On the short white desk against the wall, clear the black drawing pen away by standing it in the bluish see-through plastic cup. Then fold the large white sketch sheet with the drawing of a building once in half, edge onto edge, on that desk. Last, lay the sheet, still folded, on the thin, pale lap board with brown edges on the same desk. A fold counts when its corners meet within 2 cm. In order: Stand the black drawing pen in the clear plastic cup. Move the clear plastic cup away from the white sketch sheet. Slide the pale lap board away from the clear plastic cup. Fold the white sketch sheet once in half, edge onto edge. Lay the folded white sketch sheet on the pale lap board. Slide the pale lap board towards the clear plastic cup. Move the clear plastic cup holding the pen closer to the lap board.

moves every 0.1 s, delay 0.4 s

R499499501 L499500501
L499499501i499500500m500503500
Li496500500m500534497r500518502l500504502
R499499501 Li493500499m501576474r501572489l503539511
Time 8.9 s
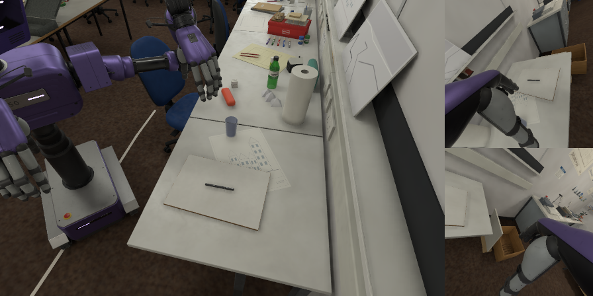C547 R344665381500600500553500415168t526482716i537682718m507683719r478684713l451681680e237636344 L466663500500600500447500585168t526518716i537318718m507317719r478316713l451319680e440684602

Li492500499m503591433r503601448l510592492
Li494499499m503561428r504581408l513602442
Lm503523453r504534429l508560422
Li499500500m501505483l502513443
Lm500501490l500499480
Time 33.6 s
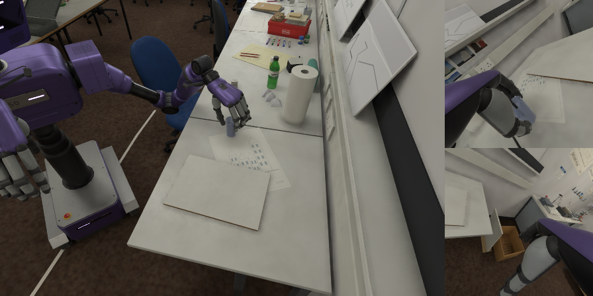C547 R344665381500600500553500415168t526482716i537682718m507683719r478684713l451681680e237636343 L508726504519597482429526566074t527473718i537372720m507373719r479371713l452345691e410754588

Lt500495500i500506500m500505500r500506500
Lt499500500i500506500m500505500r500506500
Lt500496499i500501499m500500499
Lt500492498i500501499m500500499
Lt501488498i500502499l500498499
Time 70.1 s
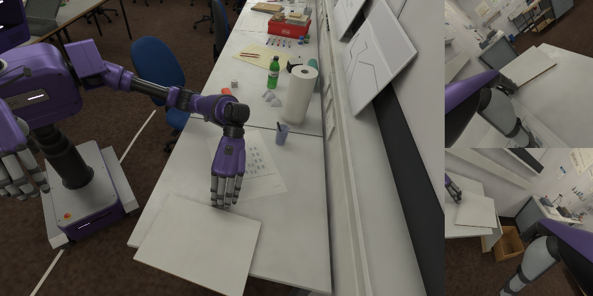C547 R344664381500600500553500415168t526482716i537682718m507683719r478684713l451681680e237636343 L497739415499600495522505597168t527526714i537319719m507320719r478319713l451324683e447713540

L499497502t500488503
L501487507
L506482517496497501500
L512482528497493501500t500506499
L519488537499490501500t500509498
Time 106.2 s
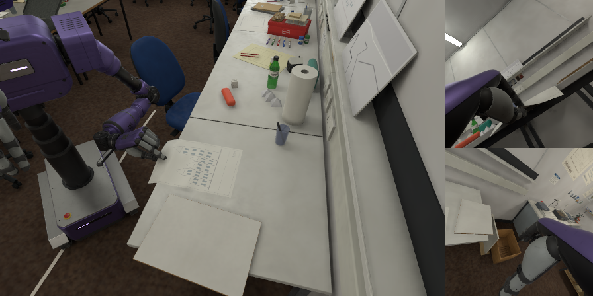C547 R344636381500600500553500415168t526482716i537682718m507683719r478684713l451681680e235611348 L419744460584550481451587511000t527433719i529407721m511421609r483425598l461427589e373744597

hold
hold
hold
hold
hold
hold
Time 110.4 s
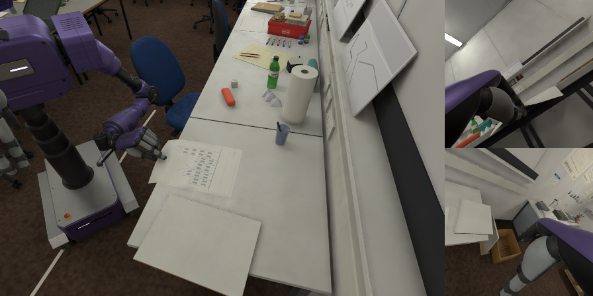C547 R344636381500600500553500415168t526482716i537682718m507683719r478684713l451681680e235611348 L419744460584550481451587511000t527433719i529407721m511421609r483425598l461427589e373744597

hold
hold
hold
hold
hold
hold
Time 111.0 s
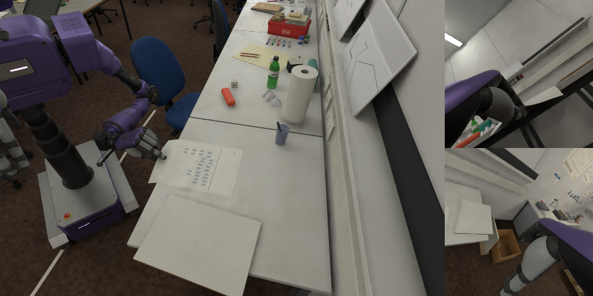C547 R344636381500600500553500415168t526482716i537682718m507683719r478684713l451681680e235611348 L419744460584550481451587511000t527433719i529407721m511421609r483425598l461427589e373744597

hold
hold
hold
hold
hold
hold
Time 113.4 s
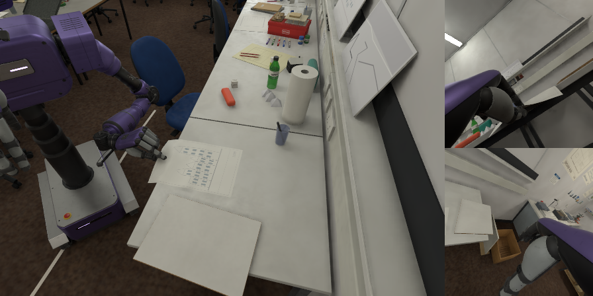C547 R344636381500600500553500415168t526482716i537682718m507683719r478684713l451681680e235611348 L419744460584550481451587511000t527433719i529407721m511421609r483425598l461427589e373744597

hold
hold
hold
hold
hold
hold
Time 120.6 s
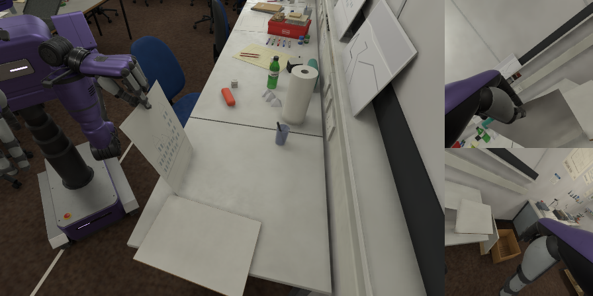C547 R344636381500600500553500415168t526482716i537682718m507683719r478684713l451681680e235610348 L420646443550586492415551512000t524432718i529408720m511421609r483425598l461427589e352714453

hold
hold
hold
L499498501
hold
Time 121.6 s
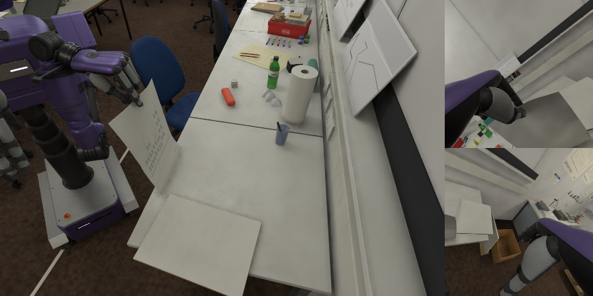C547 R344636381500600500553500415168t526482716i537682718m507683719r478684713l451681680e235611348 L416645444548587493414549512000t524432719i529409720m511421609r483425598l461427589e347712451

hold
hold
hold
hold
hold
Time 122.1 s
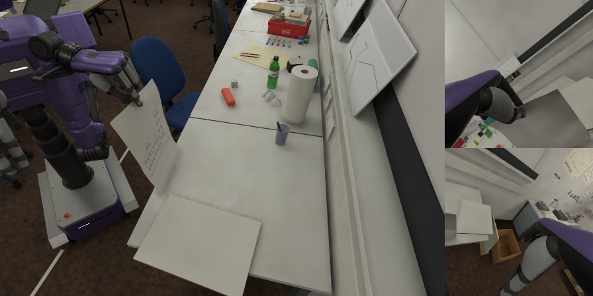C547 R344636381500600500553500415168t526482716i537682718m507683719r478684713l451681680e235611348 L416645445548587493414549512000t524433719i529409720m511421609r483425598l461427589e347712450

hold
hold
hold
hold
hold
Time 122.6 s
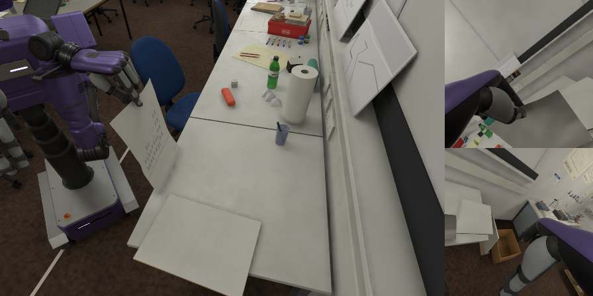C547 R344636381500600500553500415168t526482716i537682718m507683719r478684713l451681680e235611348 L416645445548587493414549512000t524433719i529410720m511421609r483425598l461427589e347712450

hold
hold
hold
hold
hold
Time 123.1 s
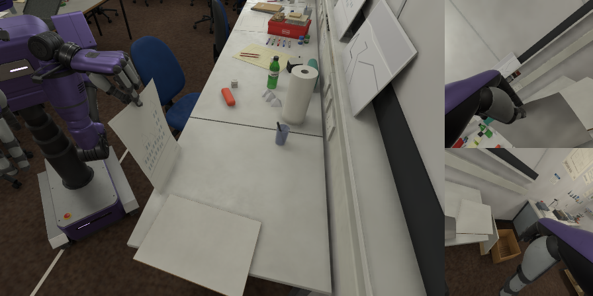C547 R344636381500600500553500415168t526482716i537682718m507683719r478684713l451681680e235611348 L416645445548587493414549512000t523434719i529410720m511421609r483425598l461427589e347712450

hold
hold
hold
hold
hold
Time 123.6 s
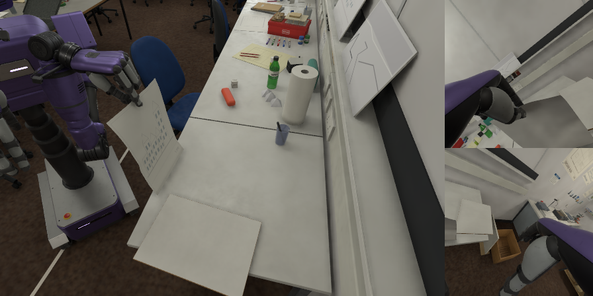C547 R344636381500600500553500415168t526482716i537682718m507683719r478684713l451681680e235611348 L416645445548587493414549512000t523434719i529410720m511421609r483425598l461427589e347712450

hold
hold
hold
hold
hold
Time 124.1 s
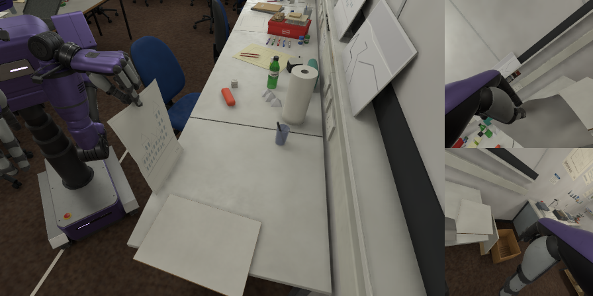C547 R344636381500600500553500415168t526482716i537682718m507683719r478684713l451681680e235611348 L416645445548587493414549512000t523434719i529411720m511421609r483425598l461427589e347712450

hold
hold
hold
hold
hold
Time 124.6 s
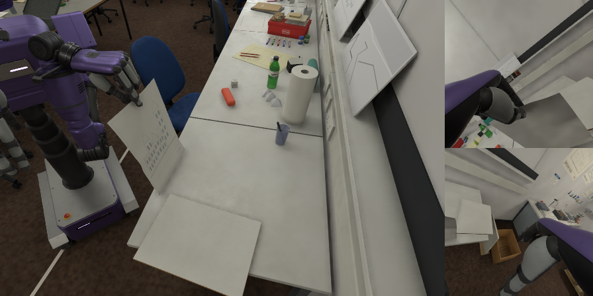C547 R344636381500600500553500415168t526482716i537682718m507683719r478684713l451681680e235611348 L416645445548587493414549512000t523434719i529411720m511421609r483425598l461427589e347712450

hold
hold
hold
hold
hold
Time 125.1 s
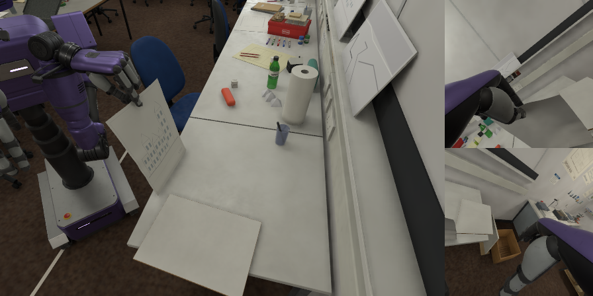C547 R344636381500600500553500415168t526482716i537682718m507683719r478684713l451681680e235611348 L416645445548587493414549512000t523434719i529411720m511421609r483425598l461427589e347712450

hold
hold
hold
hold
hold
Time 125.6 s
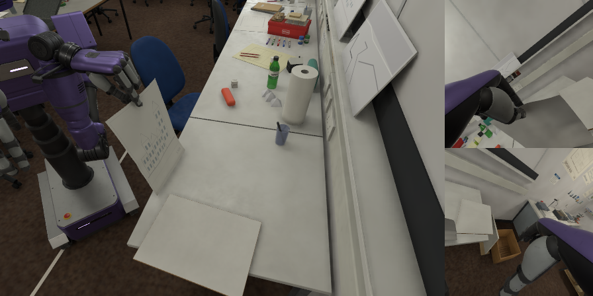C547 R344636381500600500553500415168t526482716i537682718m507683719r478684713l451681680e235611348 L416645445548587493414549512000t523434719i529411720m511421609r483425598l461427589e347712450

hold
hold
hold
hold
hold
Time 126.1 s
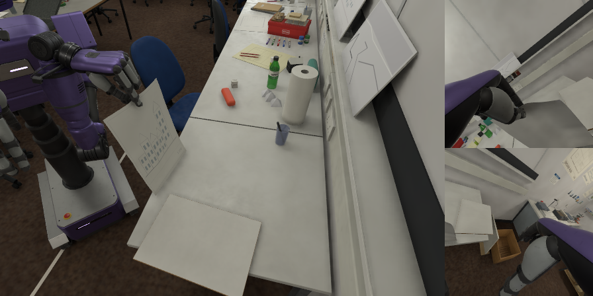C547 R344636381500600500553500415168t526482716i537682718m507683719r478684713l451681680e235611348 L416645445548587493414549512000t522434719i529411720m511421609r483425598l461427589e347712450

hold
hold
hold
hold
hold
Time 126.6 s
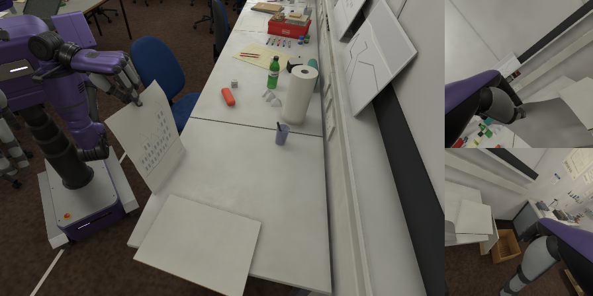C547 R344636381500600500553500415168t526482716i537682718m507683719r478684713l451681680e235611348 L416645445548587493414549512000t523434719i529411720m511421609r483425598l461427589e347712450

hold
hold
hold
hold
hold
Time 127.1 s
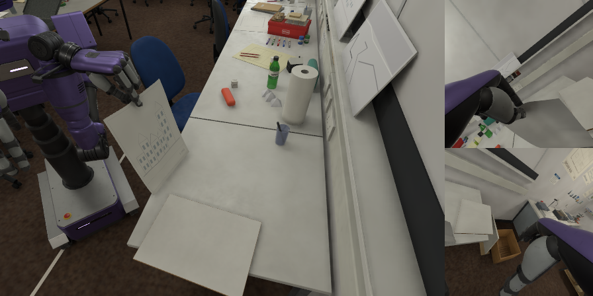C547 R344636381500600500553500415168t526482716i537682718m507683719r478684713l451681680e235611348 L416645445548587493414549512000t523434719i529411720m511421609r483425598l461427589e347712450

hold
hold
hold
hold
hold
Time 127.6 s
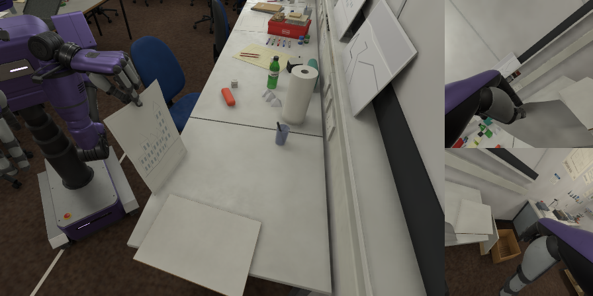C547 R344636381500600500553500415168t526482716i537682718m507683719r478684713l451681680e235611348 L416645445548587493414549512000t523434719i529411720m511421609r483425598l461427589e347712450

hold
hold
hold
hold
hold
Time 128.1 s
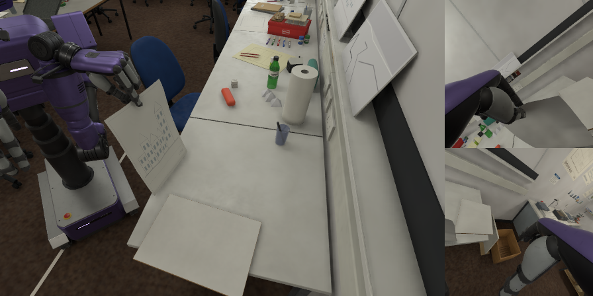C547 R344636381500600500553500415168t526482716i537682718m507683719r478684713l451681680e235611348 L416645445548587493414549512000t522434719i529411720m511421609r483425598l461427589e347712450

hold
hold
hold
hold
hold
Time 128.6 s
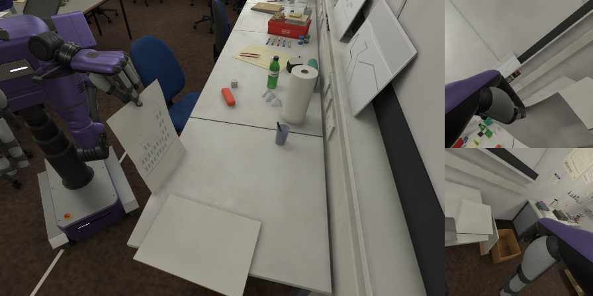C547 R344636381500600500553500415168t526482716i537682718m507683719r478684713l451681680e235611348 L416645445548587493414549512000t522434719i529411720m511421609r483425598l461427589e347712450

hold
hold
hold
hold
hold
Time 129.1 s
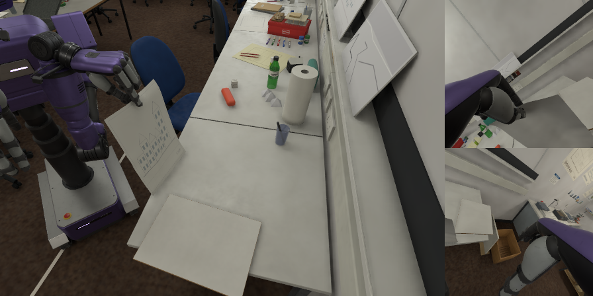C547 R344636381500600500553500415168t526482716i537682718m507683719r478684713l451681680e235611348 L416645445548587493414549512000t522434719i529411720m511421609r483425598l461427589e347712450

hold
hold
hold
hold
hold
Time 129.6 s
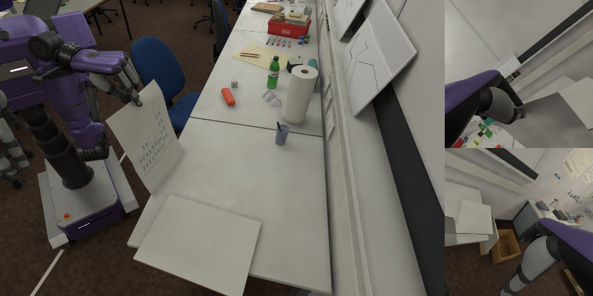C547 R344636381500600500553500415168t526482716i537682718m507683719r478684713l451681680e235611348 L416645445548587493414549512000t522434719i529411720m511421609r483425598l461427589e347712450

hold
hold
hold
hold
hold
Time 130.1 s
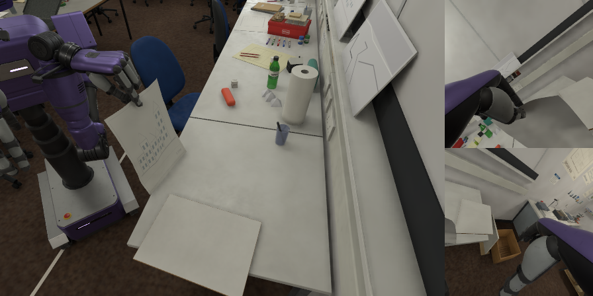C547 R344636381500600500553500415168t526482716i537682718m507683719r478684713l451681680e235611348 L416645445548587493414549512000t522434719i529411720m511421609r483425598l461427589e347712450

hold
hold
hold
hold
hold
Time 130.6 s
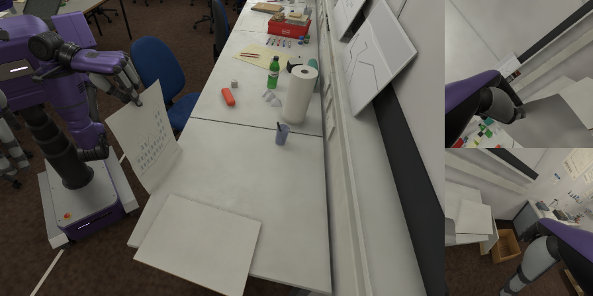C547 R344636381500600500553500415168t526482716i537682718m507683719r478684713l451681680e235611348 L416645445548587493414549512000t522434719i529411720m511421609r483425598l461427589e347712450

hold
hold
hold
hold
hold
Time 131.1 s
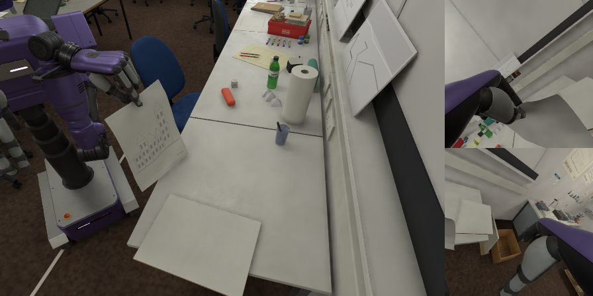C547 R344636381500600500553500415168t526482716i537682718m507683719r478684713l451681680e235611348 L416645445548587493414549512000t522434719i529411720m511421609r483425598l461427589e347712450

hold
hold
hold
hold
hold
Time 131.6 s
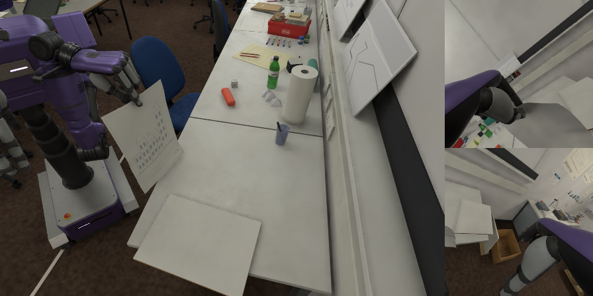C547 R344636381500600500553500415168t526482716i537682718m507683719r478684713l451681680e235611348 L416645445548587493414549512000t522434719i529411720m511421609r483425598l461427589e347712450

hold
hold
hold
hold
hold
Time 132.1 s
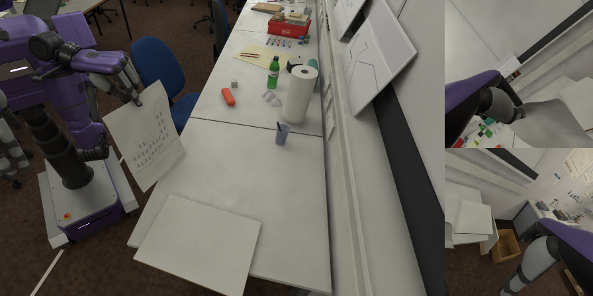C547 R344636381500600500553500415168t526482716i537682718m507683719r478684713l451681680e235611348 L416645445548587493414549512000t522434719i530411720m511421609r483425598l461427589e347712450

hold
hold
hold
hold
hold
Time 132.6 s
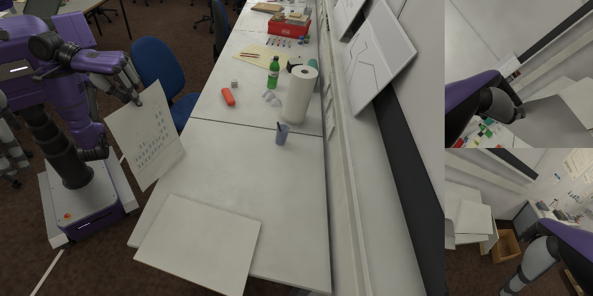C547 R344636381500600500553500415168t526482716i537682718m507683719r478684713l451681680e235611348 L416645445548587493414549512000t522434719i530411720m511421609r483425598l461427589e347712450

hold
hold
hold
hold
hold
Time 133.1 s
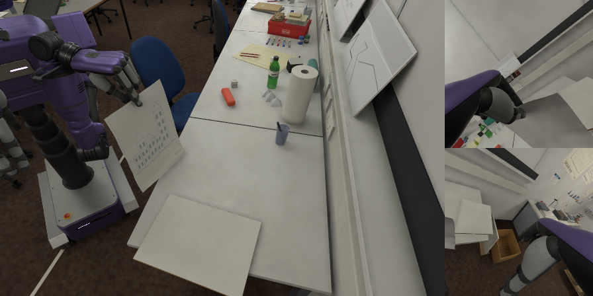C547 R344636381500600500553500415168t526482716i537682718m507683719r478684713l451681680e235611348 L416645445548587493414549512000t522434719i530411720m511421609r483425598l461427589e347712450

hold
hold
hold
hold
hold
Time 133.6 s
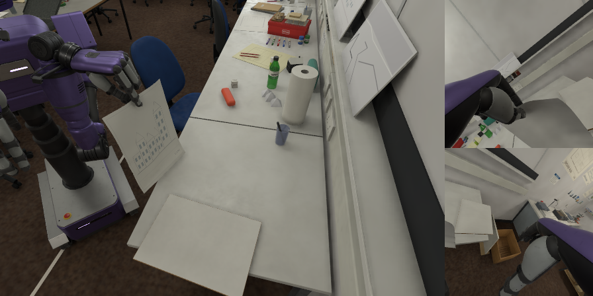C547 R344636381500600500553500415168t526482716i537682718m507683719r478684713l451681680e235611348 L416645445548587493414549512000t522434719i530411720m511421609r483425598l461427589e347712450

hold
hold
hold
hold
hold
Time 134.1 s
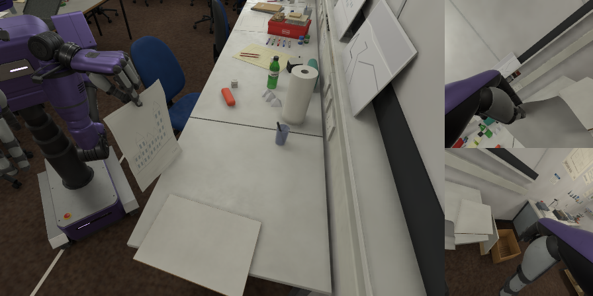C547 R344636381500600500553500415168t526482716i537682718m507683719r478684713l451681680e235611348 L416645445548587493414549512000t522434719i530411720m511421609r483425598l461427589e347712450

hold
hold
hold
hold
hold
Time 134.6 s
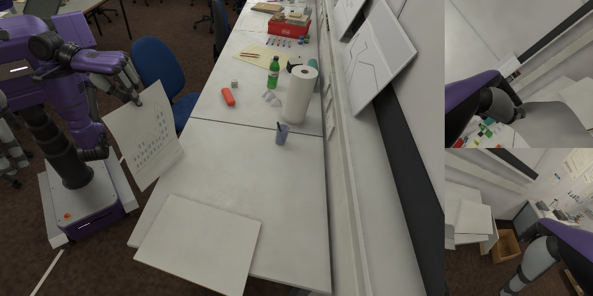C547 R344636381500600500553500415168t526482716i537682718m507683719r478684713l451681680e235611348 L416645445548587493414549512000t522434719i530411720m511421609r483425598l461427589e347712450

hold
hold
hold
hold
hold
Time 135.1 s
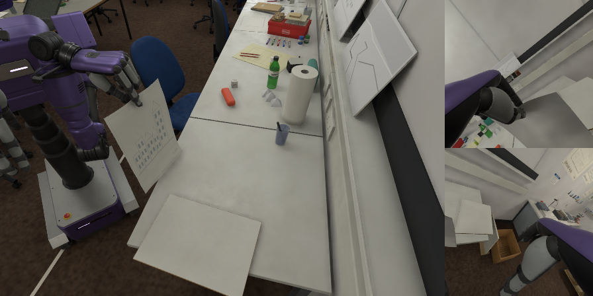C547 R344636381500600500553500415168t526482716i537682718m507683719r478684713l451681680e235611348 L416645445548587493414549512000t522434719i530411720m511421609r483425598l461427589e347712450

hold
hold
hold
hold
hold
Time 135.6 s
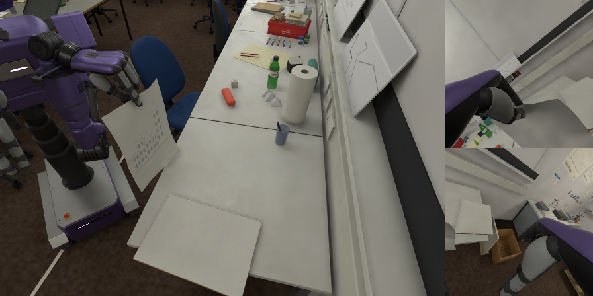C547 R344636381500600500553500415168t526482716i537682718m507683719r478684713l451681680e235611348 L416645445548587493414549512000t522434719i529411720m511421609r483425598l461427589e347712450

hold
hold
hold
hold
hold
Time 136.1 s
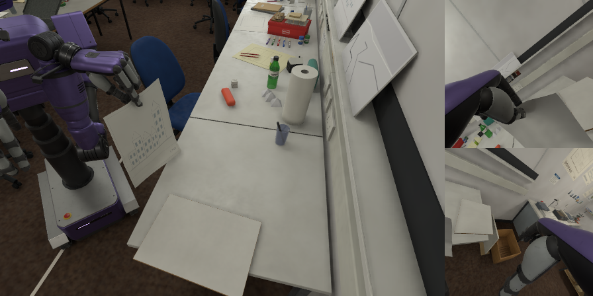C547 R344636381500600500553500415168t526482716i537682718m507683719r478684713l451681680e235611348 L416645445548587493414549512000t522434719i529411720m511421609r483425598l461427589e347712450

hold
hold
hold
hold
hold
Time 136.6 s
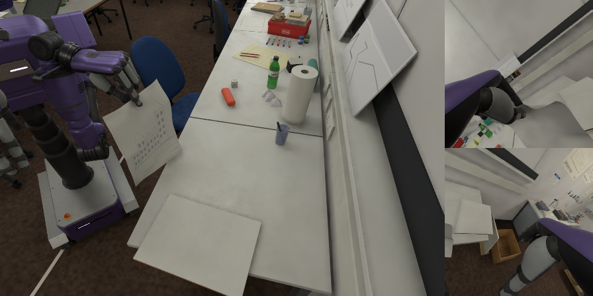C547 R344636381500600500553500415168t526482716i537682718m507683719r478684713l451681680e235611348 L416645445548587493414549512000t522434719i529411720m511421609r483425598l461427589e347712450

hold
hold
hold
hold
hold
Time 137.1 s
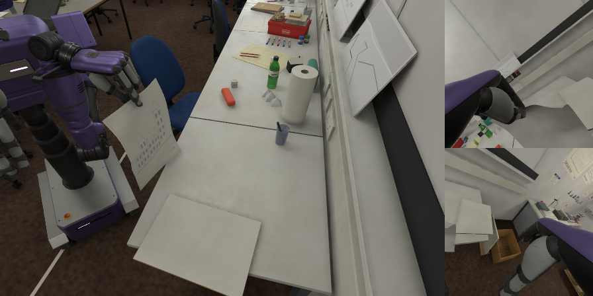C547 R344636381500600500553500415168t526482716i537682718m507683719r478684713l451681680e235611348 L416645445548587493414549512000t522434719i529411720m511421609r483425598l461427589e347712451

hold
hold
hold
hold
hold
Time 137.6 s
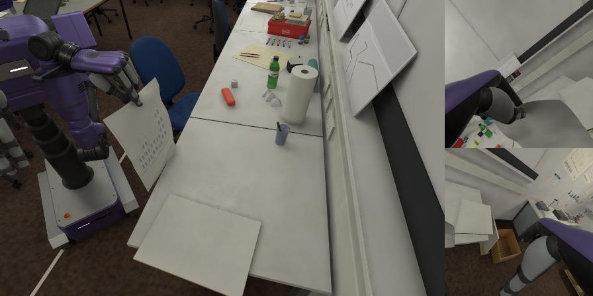C547 R344636381500600500553500415168t526482716i537682718m507683719r478684713l451681680e235611348 L416645445548587493414549512000t522433719i529410720m511421609r483425598l461427589e347712450

hold
hold
hold
hold
hold
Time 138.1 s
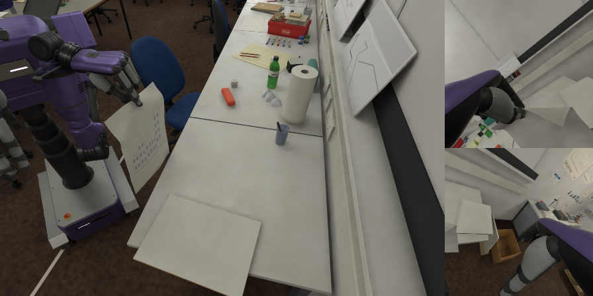C547 R344636381500600500553500415168t526482716i537682718m507683719r478684713l451681680e235611348 L416645445548587493414549512000t522433719i529410720m511421609r483425598l461427589e347712450

hold
L499498502
L498494502500499499500
L496488502500498498500
L495485502499497497500
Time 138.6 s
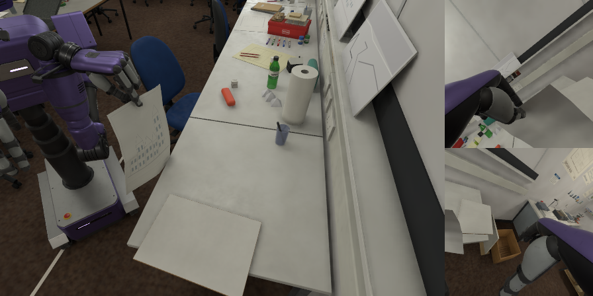C547 R344636381500600500553500415168t526482716i537682718m507683719r478684713l451681680e235611348 L416645445548587493414549512000t522433719i529410720m511421609r483425598l461427589e347712450

L494485503499497497500
L491490503500497498500
L488495503500497498500
L487499502500497498500
L488501502500497499500
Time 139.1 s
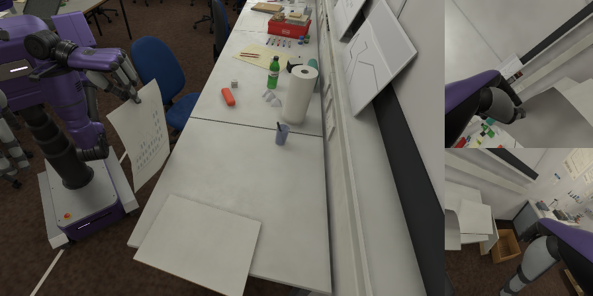C547 R344636381500600500553500415168t526482716i537682718m507683719r478684713l451681680e235611348 L415641445551586494415552509000t522433719i529410720m511421609r483425598l461427589e348709449

L493501502
hold
hold
L499498501
hold
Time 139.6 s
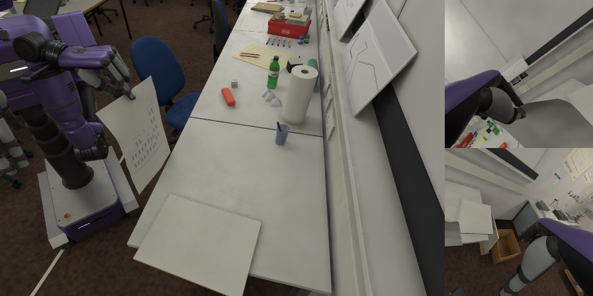C547 R344636381500600500553500415168t526482716i537682718m507683719r478684713l451681680e235611348 L409639446555583497417555504000t522433719i529410720m511421609r483425598l461427589e345711450

hold
hold
hold
hold
hold
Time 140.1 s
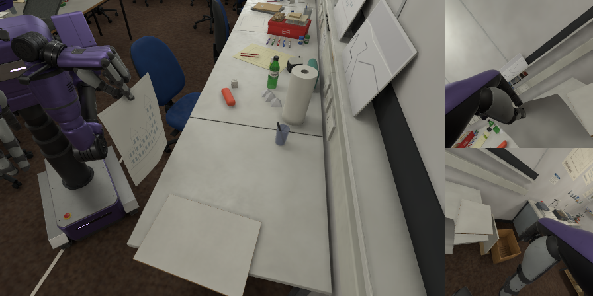C547 R344636381500600500553500415168t526482716i537682718m507683719r478684713l451681680e235611348 L409639446554584497416554504000t523434719i529411720m511421609r483425598l461427589e345710449

hold
hold
hold
hold
hold
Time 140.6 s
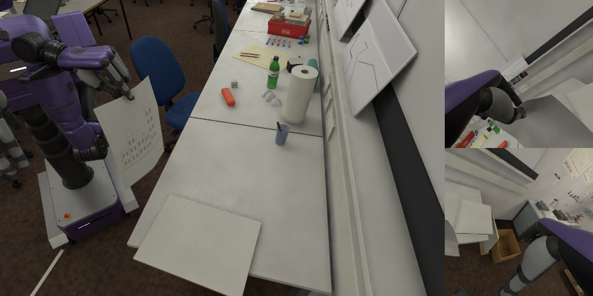C547 R344636381500600500553500415168t526482716i537682718m507683719r478684713l451681680e235611348 L409639446554584497416554504000t523434719i529411720m511421609r483425598l461427589e345710449

hold
hold
hold
hold
hold
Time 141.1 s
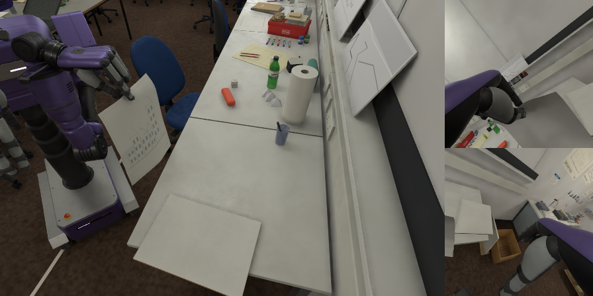C547 R344636381500600500553500415168t526482716i537682718m507683719r478684713l451681680e235611348 L409639446554584497416554504000t523434719i529411720m511421609r483425598l461427589e345710449

hold
hold
hold
hold
hold
